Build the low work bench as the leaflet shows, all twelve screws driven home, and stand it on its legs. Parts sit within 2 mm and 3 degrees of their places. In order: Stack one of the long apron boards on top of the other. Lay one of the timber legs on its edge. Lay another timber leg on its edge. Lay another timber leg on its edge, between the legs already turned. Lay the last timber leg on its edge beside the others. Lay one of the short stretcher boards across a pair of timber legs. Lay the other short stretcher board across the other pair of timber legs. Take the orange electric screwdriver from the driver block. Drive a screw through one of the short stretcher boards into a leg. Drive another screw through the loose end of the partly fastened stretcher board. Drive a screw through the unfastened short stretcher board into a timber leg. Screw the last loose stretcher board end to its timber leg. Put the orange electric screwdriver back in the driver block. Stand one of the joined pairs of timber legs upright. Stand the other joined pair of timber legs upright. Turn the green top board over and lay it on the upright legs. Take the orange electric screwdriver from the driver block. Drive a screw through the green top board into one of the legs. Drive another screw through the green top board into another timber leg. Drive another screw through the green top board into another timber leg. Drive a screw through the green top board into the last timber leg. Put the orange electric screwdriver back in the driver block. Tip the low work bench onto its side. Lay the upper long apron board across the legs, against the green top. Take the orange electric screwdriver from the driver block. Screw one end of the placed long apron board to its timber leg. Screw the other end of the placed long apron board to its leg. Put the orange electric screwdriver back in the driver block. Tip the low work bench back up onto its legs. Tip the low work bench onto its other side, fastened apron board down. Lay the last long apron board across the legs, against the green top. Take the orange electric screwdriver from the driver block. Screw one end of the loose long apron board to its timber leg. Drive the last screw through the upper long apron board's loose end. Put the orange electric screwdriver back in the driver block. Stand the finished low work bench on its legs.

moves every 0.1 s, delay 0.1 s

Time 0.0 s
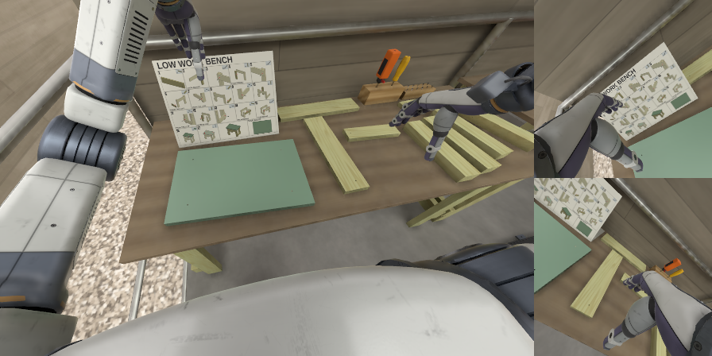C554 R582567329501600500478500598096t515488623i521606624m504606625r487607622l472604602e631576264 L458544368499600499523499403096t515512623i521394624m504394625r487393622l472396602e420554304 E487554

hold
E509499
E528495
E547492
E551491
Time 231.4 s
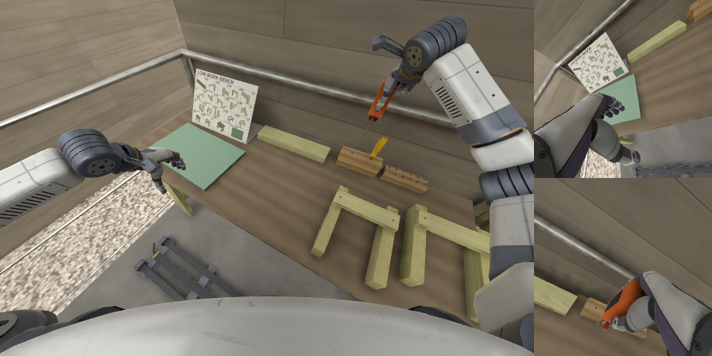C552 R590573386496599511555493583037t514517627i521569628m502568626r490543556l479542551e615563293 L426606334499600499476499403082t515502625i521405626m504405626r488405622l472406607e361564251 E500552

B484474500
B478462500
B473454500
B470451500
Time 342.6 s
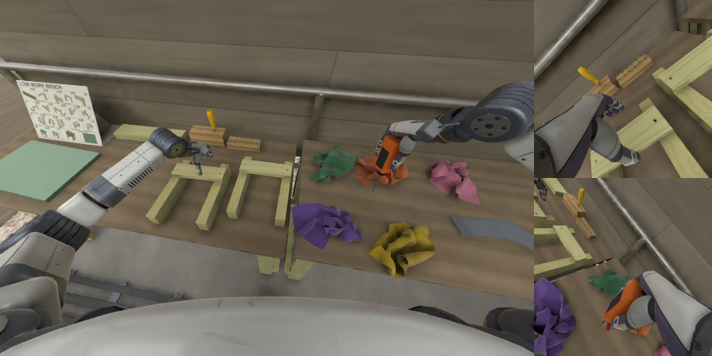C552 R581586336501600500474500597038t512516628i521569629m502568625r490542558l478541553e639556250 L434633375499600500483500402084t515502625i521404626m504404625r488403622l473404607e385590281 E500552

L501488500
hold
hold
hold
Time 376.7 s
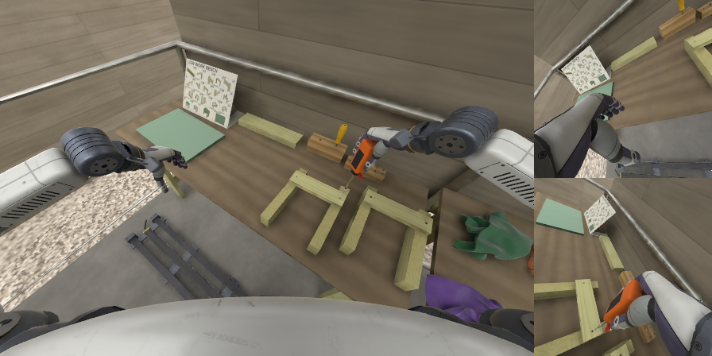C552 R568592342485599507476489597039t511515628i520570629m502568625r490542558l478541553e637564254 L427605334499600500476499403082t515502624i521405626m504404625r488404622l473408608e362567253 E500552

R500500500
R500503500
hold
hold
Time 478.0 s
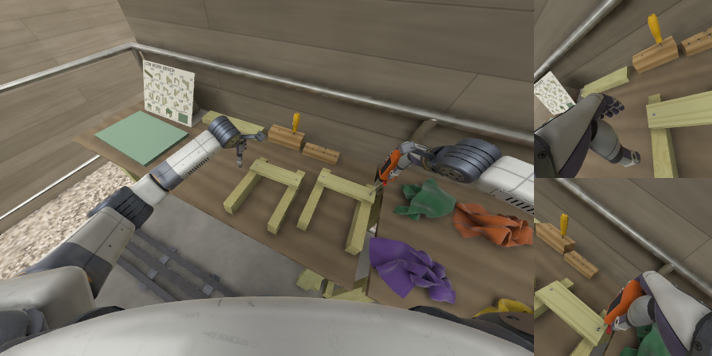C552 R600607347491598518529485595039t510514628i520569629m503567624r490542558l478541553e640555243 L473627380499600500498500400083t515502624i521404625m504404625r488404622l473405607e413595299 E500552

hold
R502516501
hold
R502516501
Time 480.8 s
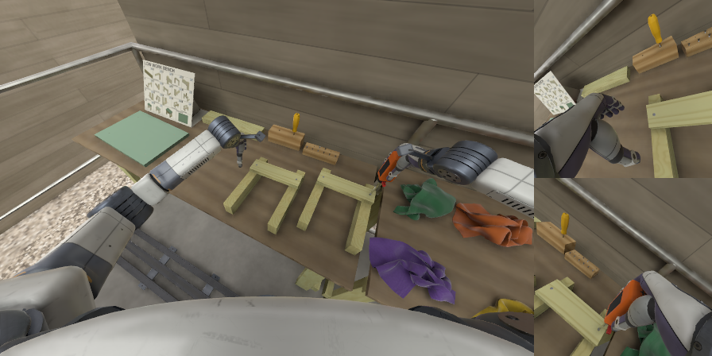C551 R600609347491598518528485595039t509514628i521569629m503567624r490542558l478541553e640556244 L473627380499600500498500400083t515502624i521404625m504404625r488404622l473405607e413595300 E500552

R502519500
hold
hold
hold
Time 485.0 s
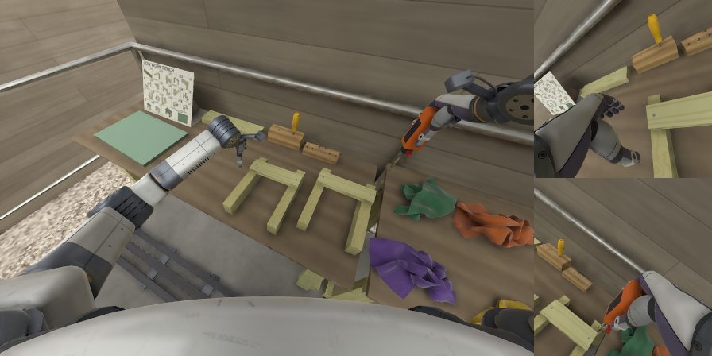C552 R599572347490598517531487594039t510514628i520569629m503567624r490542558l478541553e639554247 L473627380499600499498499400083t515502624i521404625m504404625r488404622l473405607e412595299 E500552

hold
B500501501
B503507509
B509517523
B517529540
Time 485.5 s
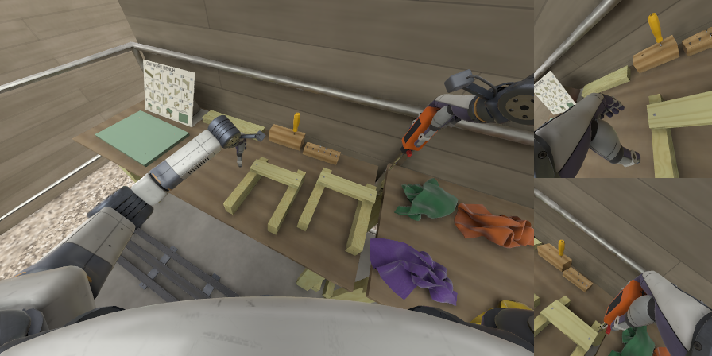C552 R599572347490598517531487594039t510514628i520569629m503567624r490542558l478541553e638554247 L473626380498600500497500400083t515502624i521404625m504404625r488404622l473405607e411595299 E500552

B523539554
B528547563
B533549568
B536547569
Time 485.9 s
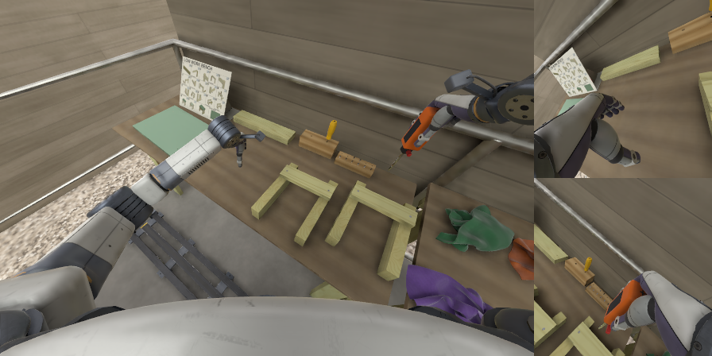C552 R599572347490598517531487594039t510514628i520569629m503567624r490542558l478541553e639554247 L473627379498600500498499400083t515502624i521404625m504404625r488404622l473405607e411595298 E500552

R502499499 B535542565
B531534555
B525524543
B516514527
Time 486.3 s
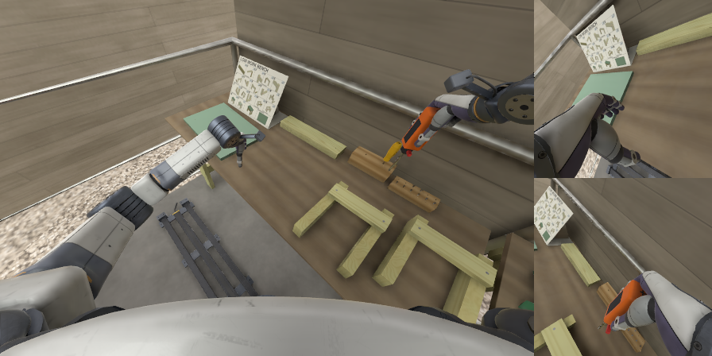C552 R599572347490598517531487594039t510514628i520569629m503567624r490542558l478541553e638554251 L473627379499600499498499400083t515502624i521404625m504404625r488404622l473405607e409595298 E500552

B506506511
hold
hold
L501499499
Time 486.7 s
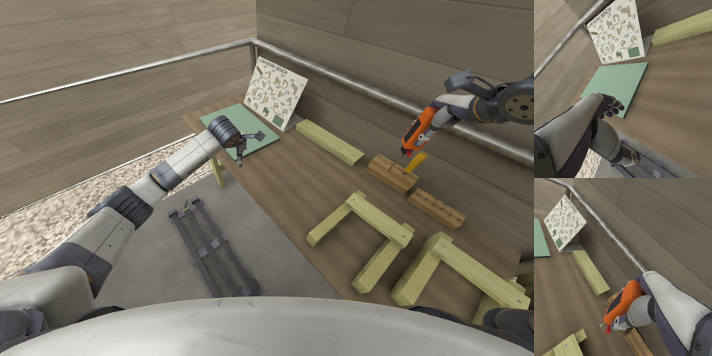C552 R599572347490598517531487594039t510514628i520569629m503567624r490542558l478541553e640554246 L473627379499600499497499400083t515502624i521404625m504404625r488404622l473405607e413595298 E500552

hold
R497499502500500500500
hold
R501499498
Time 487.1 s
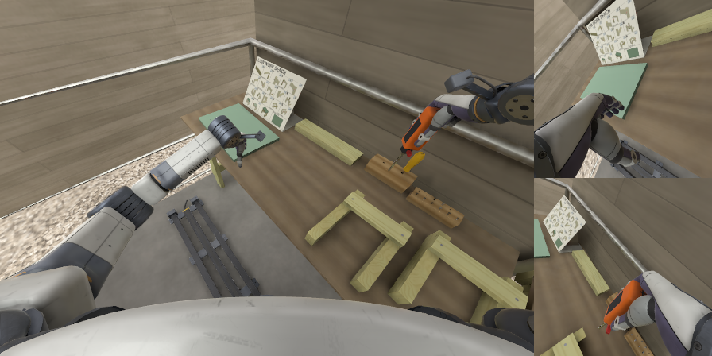C552 R599572347490598517531487594039t510514628i520569629m503567624r490542558l478541553e640554246 L473627379499600499498499400083t515502624i521404625m504404625r488404622l473405607e412595298 E500552

hold
hold
hold
R503502505500502500500
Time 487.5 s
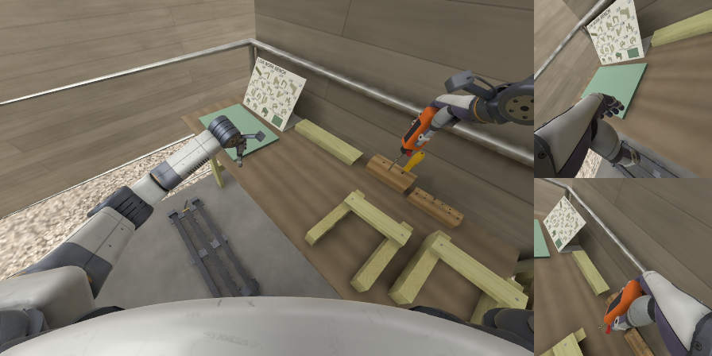C552 R599572347490598517531487594039t510514628i520569629m503567624r490542558l478541553e639554247 L473627380499600500498499400083t515502624i521404625m504404625r488404622l473405607e412595299 E500552

R508506511500505500500
R516512520500509500500
R522517528500513500500
R527522536500516500500
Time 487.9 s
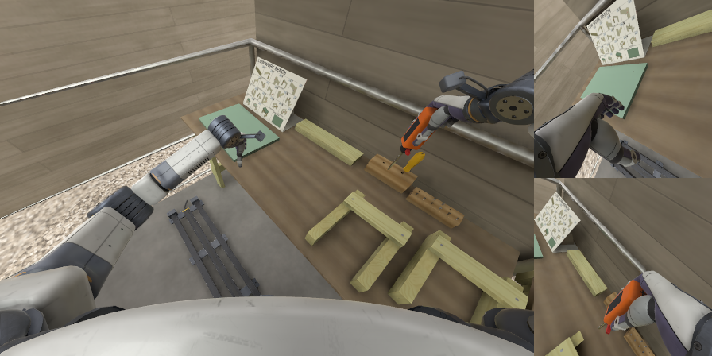C552 R601574350490598518535487593039t510514628i520569629m503567624r490542558l478541553e638557250 L473627380499600500498500400083t515502624i521404625m504404625r488404622l473405607e412595299 E500552

R530524541500517500500
R532526542500518499500
R532526541500518499500
R531524542501518499500
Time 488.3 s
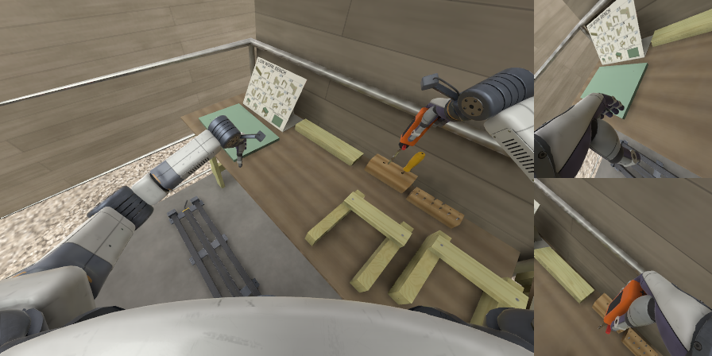C552 R614585367494598519557487581039t510514628i520569629m503567624r490542558l478541553e633567263 L473627379499600499498499400083t515502624i521404625m504404625r488404622l473405607e412595299 E500552

R531523543501518499500
R529524542501518499500
R527525539500516499500
R523525531500513499500
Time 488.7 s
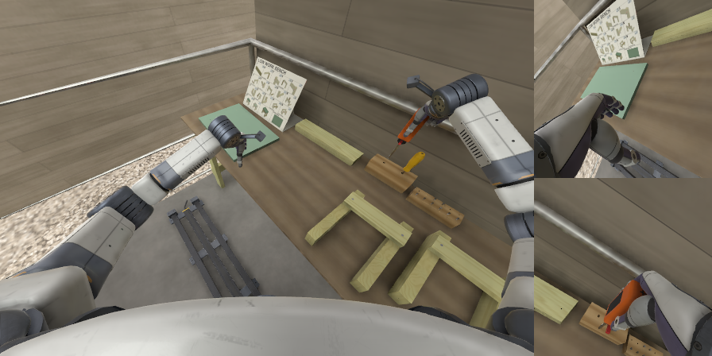C552 R627595384499598520575487565039t510514628i520569629m503567624r490542558l478541553e624574278 L473627380499600500498499400083t515502624i521404625m504404625r488404622l473405607e412595299 E500552

R517521522501509499500
R510515512501505499500
R504509505
R501503501501501499500
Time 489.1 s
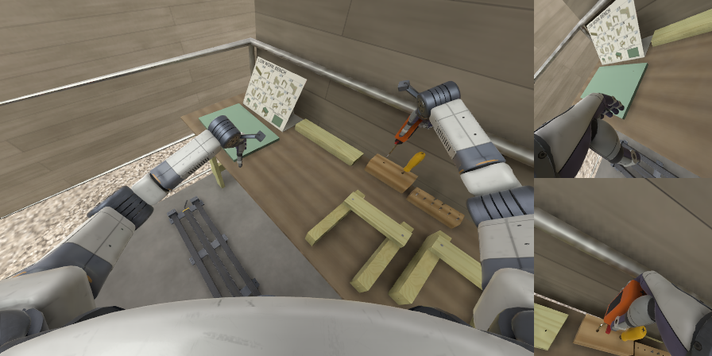C552 R635605394502598519583487554039t510514628i520569629m503567624r490542558l478541553e616576287 L473627379499600499498499400083t515502624i521404625m504404625r488404622l473405607e412595298 E500552

hold
hold
hold
hold
R500503498e503498498
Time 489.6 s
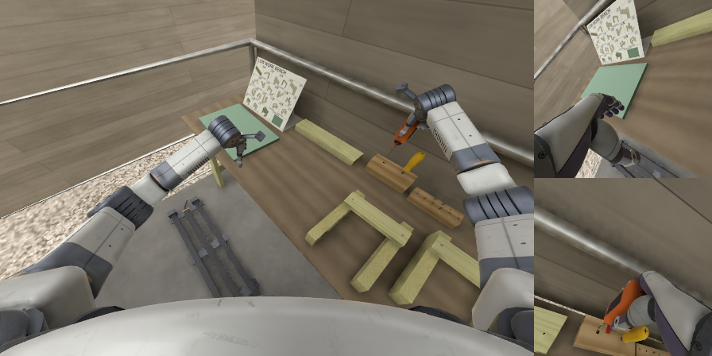C552 R635606395503598520583486554039t510514628i520569629m503567624r490542558l478541553e615577288 L473627379499600499498499400083t515502624i521404625m504404625r488404622l473405607e412595299 E500552

R501507497
R502510497
R502510498
R501510498
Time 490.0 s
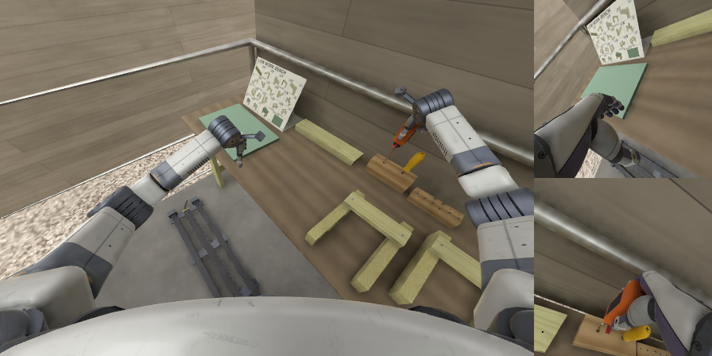C552 R635609394503598520583486554039t510514628i520569629m503567624r490542558l478541553e616577287 L473627380499600499498499400083t515502624i521404625m504404625r488404622l473405607e412595299 E500552

R500509499
R499507500
R499505500
hold
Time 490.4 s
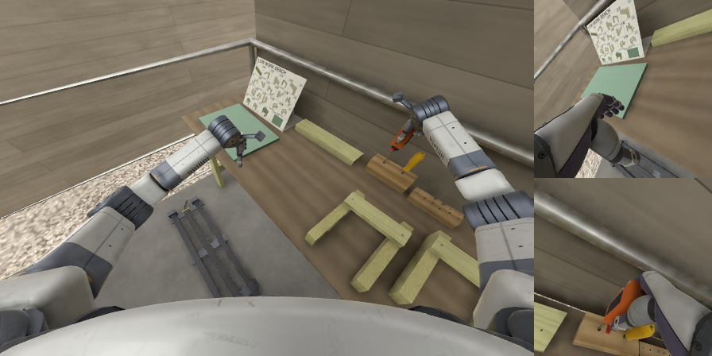C552 R636613394503598520583486554039t510514628i520569629m503567624r490542558l478541553e616579286 L473627380499600499498499400083t515502624i521404625m504404625r488404622l473405607e412595299 E500552

R500500499
hold
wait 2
R499505500
R499512500
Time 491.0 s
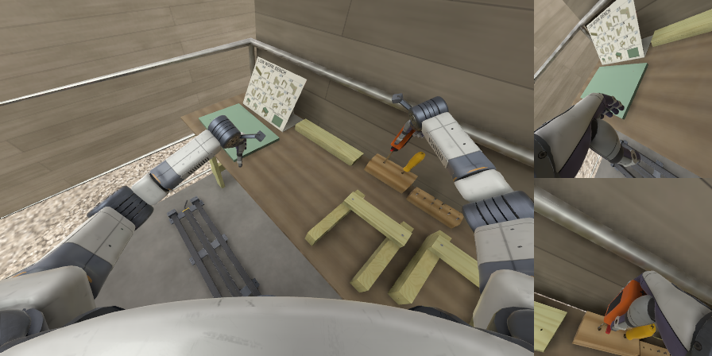C552 R636614394503598520583486554039t510514628i520569629m503567624r490542558l478541553e616579286 L473627380499600499498499400083t515502624i521404625m504404625r488404622l473405607e412595299 E500552

R499519500
R500529500
R501536500
R501529503
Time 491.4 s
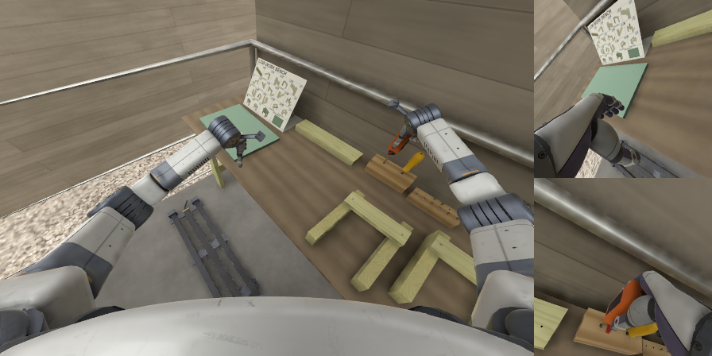C552 R636621394504598520583486554039t510514628i520569629m502567624r490542558l478541553e615581287 L473626380499600500498500400083t515502624i521404625m504404625r488404622l473405607e413595300 E500552

R500512500
R498504497501500500500
R499500498
hold
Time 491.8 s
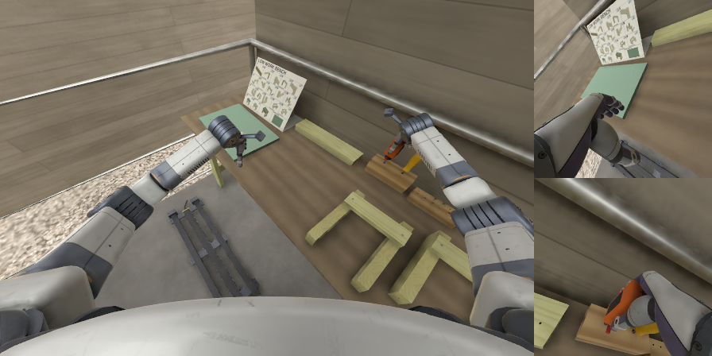C552 R636626394503598520583486554039t510514628i520569629m502567624r490542558l478541553e614584286 L473626380499600500498500400083t515502624i521404625m504404625r488404622l473405607e412595299 E500552

hold
hold
hold
hold
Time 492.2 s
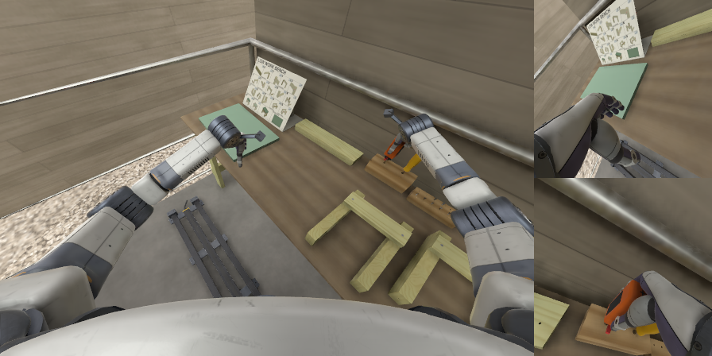C552 R635627393503598520583486554039t510514628i520569629m502567624r490542558l478541553e613584285 L473627379499600499498499400083t515502624i521404625m504404625r488404622l473405607e412595298 E500552

hold
R500500500t500511500i500496499m501493497
Rt500501500i500499500m500499500
Rt500498500i499503500m500502500
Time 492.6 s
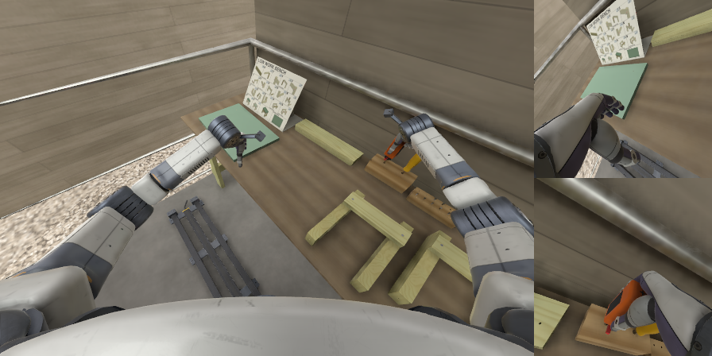C552 R635627393503598520583486554040t510513628i520569628m503567624r490542558l478541553e613584285 L473627379499600499498499400083t515502624i521404625m504404625r488404622l473405607e412595299 E500552

Rt500497500i499504500m499504500
Rt501492499i499509498m500515500r500499502l500500501
Rt503483497i501518495m502522500r500500504l501499504
Rt504478495i503524494m503517500r500500505
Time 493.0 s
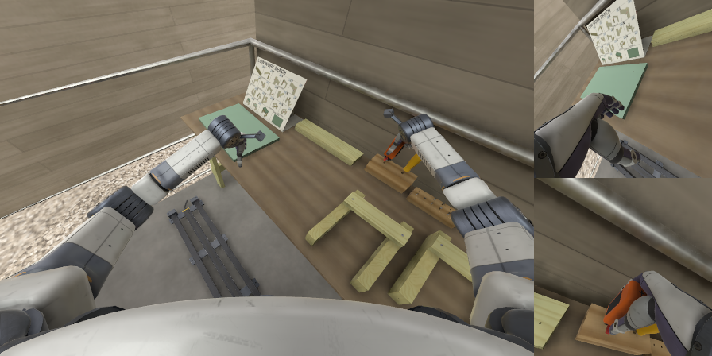C552 R635627393503598520583486554056t511507627i519577627m502578625r490541560l478540554e614584285 L473627380499600499498499400083t515502624i521404625m504404625r488404622l473405607e412595299 E500552

Rt503485497i503514498r500500505l501499504
Ri503502501m502502501r500500503
Rt501502501i501496502r500499502l500500502
Rt500506501i501496501m501500500l500500501
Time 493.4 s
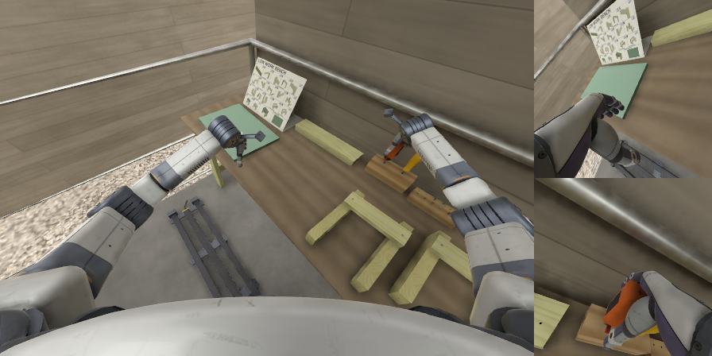C552 R635627393503598520583486554089t515489623i523594625m506591625r490541565l479539558e614584285 L473627380499600500498499400083t515502624i521404625m504404625r488404622l473405607e412595299 E500552

Rt500508501
Rt500508500
Rt500508500
hold
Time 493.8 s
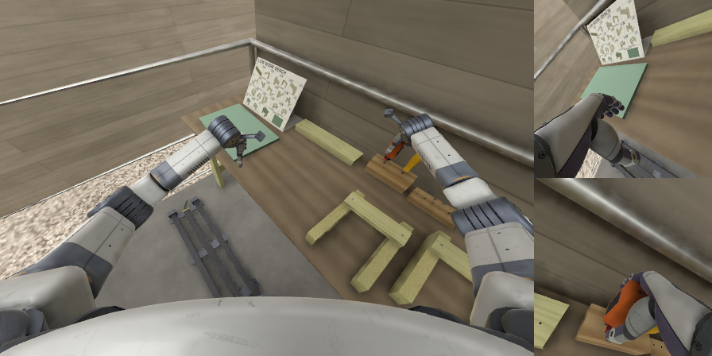C552 R636627393503598520583486554078t515499624i524591625m506591625r490540566l478539559e614584285 L473627380499600500498499400083t515502624i521404625m504404625r488404622l473405607e412595299 E500552

hold
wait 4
R500499500
R499496500499499501500
R498492499497499502500
